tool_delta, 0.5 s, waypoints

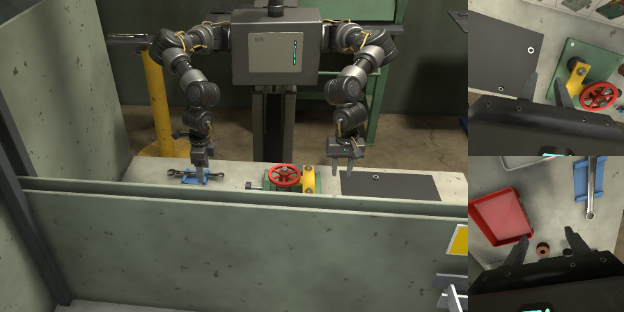R -139 870 1076, 0 100 0, 14 0 99, 72. L 309 843 1019, 0 100 0, -100 0 9, 33. Camera 1019, -2 60 80, 100 4 0

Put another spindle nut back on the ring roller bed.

R500500500 L517444603500501377500
